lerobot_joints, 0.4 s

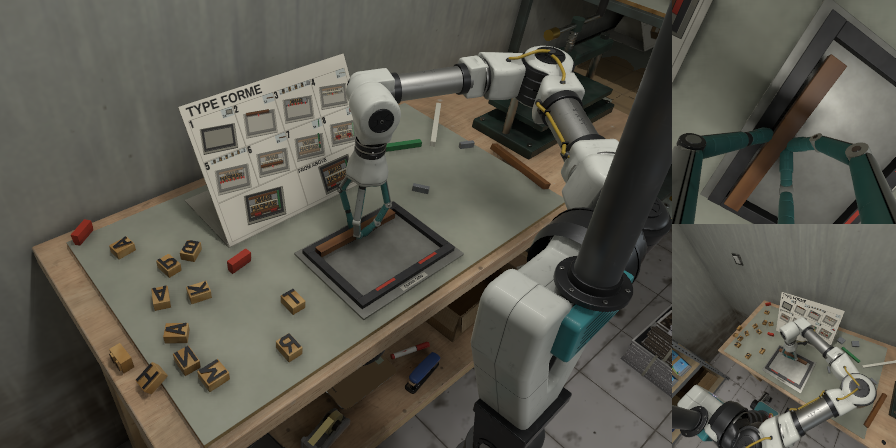R joints 104 42 -98 106 -84 86 61, 478 -102 43, 0 2 -100, -100 -4 0, 13, tips 0 -20 199, 3 8 198, -7 7 197. Torso joints 300. Base. Camera -117 553 854, 53 -52 -67, -66 -75 5
{"j1.pos": 103.9, "j2.pos": 42.1, "j3.pos": -98.1, "j4.pos": 106.3, "j5.pos": -83.5, "j6.pos": 85.6, "j7.pos": 61.5, "grip.pos": 8, "thumb_x.pos": 0.0, "thumb_y.pos": -20.3, "thumb_z.pos": 198.9, "index_x.pos": 2.5, "index_y.pos": 7.9, "index_z.pos": 197.6, "middle_x.pos": -7.2, "middle_y.pos": 7.4, "middle_z.pos": 197.2, "t1.pos": 300.5, "forward.pos": 0.0, "left.pos": 0.0, "turn_left.pos": 0.0}

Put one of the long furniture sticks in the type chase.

{"j1.pos": 103.9, "j2.pos": 42.2, "j3.pos": -98.1, "j4.pos": 106.3, "j5.pos": -83.5, "j6.pos": 85.6, "j7.pos": 61.4, "grip.pos": 11, "thumb_x.pos": 0.0, "thumb_y.pos": -23.2, "thumb_z.pos": 199.1, "index_x.pos": 5.4, "index_y.pos": 9.8, "index_z.pos": 197.4, "middle_x.pos": -10.1, "middle_y.pos": 9.2, "middle_z.pos": 197.0, "t1.pos": 300.5, "forward.pos": 0.0, "left.pos": 0.0, "turn_left.pos": 0.0}
